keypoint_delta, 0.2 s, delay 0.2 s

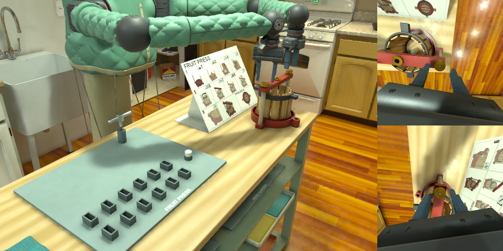R 301 394 1196, -1 100 0, -95 -1 32, 46. L 448 390 1370, 0 100 0, 73 0 68, 50. Base. Camera 615, 0 45 89, 100 0 0

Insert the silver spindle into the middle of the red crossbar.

R426439483500500496502500502 L546445559 B500500500
